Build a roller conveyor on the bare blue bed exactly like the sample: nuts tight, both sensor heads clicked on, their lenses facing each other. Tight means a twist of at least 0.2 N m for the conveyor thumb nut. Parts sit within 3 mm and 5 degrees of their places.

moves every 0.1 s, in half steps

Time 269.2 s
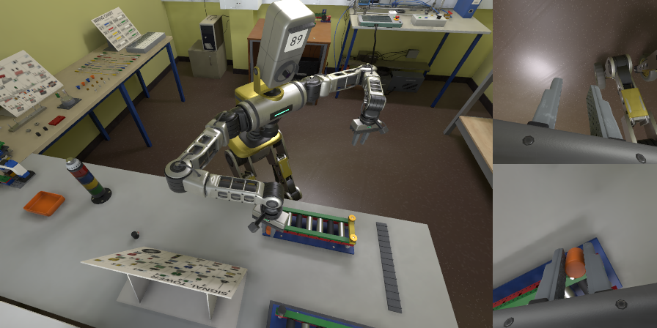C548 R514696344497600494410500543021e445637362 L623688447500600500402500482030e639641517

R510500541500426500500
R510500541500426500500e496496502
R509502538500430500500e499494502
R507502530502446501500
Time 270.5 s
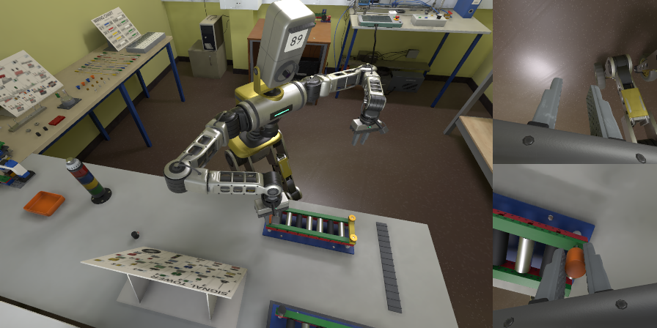C548 R517700355502600494404501470021e444638363 L623688447500600500402500482030e639641517

R500522500
R500518500
R500516500
R500514500
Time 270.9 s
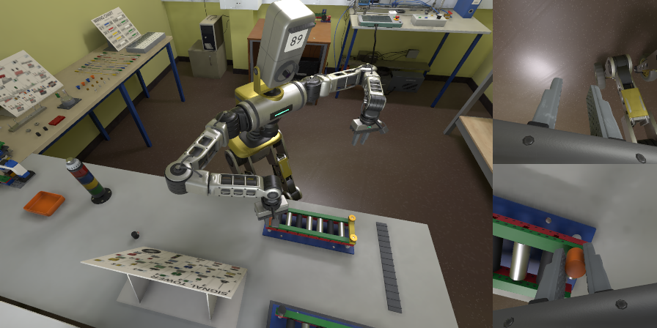C548 R517704355502600494404501471021e444640362 L623688447500600500402500482030e639641517

R500512500
R500512500
R500512500
R500518500
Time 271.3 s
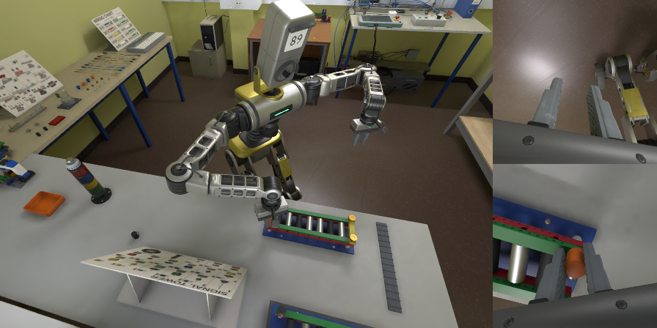C548 R517705355502600494404501471021e444640362 L623688447500600500402500482030e639640517

R500522500
R500522500
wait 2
R500512500
R500504500
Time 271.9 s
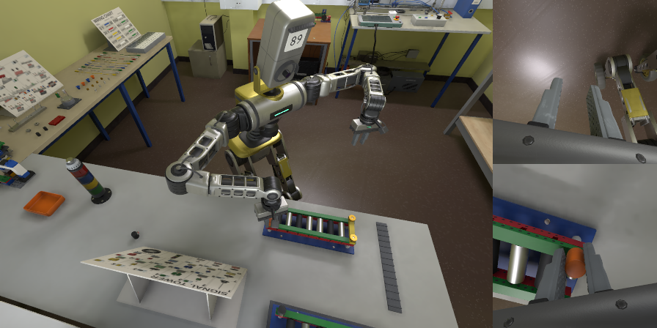C548 R517705355502600494404500471021e444640362 L623688447500600500402500482030e639641517

R502500501
R502496501
R502494501
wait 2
R502496501
R502498501500500500513
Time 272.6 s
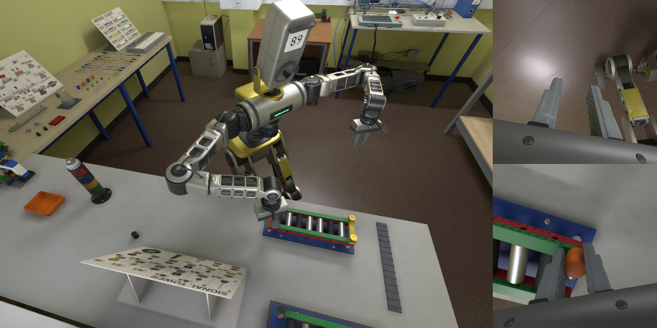C548 R517705355502600494404500470021e444640362 L623688447500600500402500482030e639641517

hold
R500500500
hold
R498498499
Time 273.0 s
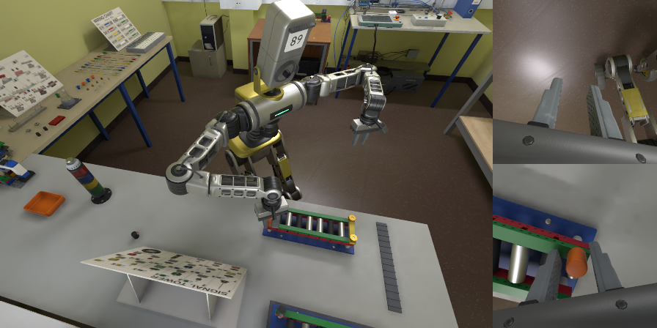C548 R517705355502600494404500470034e444640362 L623688447500600500402500482030e639641517

R500478500
R496456500500498500500
R474438501502490501500
R447434498502480501506
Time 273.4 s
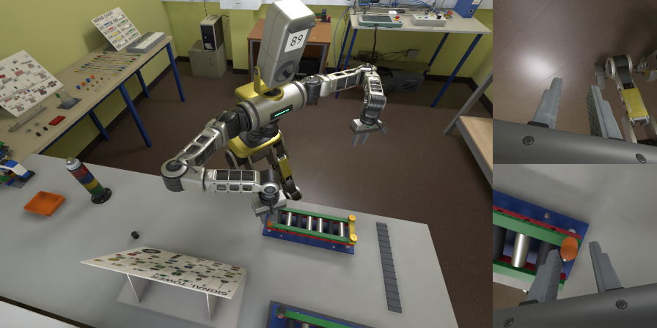C548 R513694355502600495406500465036e441638364 L623688447500600500402500482030e639641517

R413464497501466503500
R387500497500456504500
R376516497501452503500
R374518496501450503500
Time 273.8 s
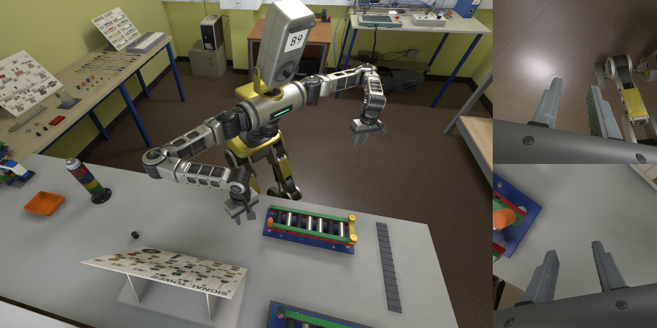C548 R488693354503600495423499437040e422641379 L623688447500600500402500482030e639641517

R376518497500450504500
R376518497501450505500e442524600
R376516497502450504500e452526599
R378516496501450503500e466524591
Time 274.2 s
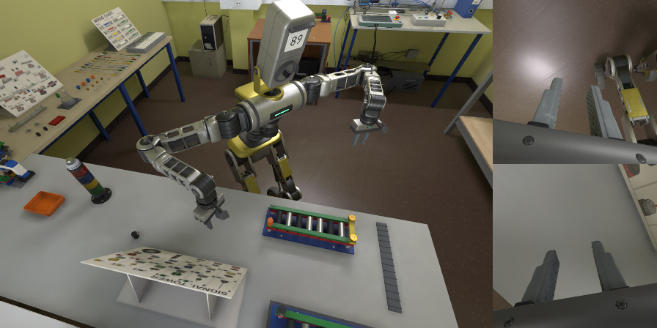C548 R460697354502600497452498412040e408646402 L623688447500600500402500482030e639640517

R376518497500450504500
R376518497501450503500
R377516495501450503500e489506561
R375516494501450503500e493506550
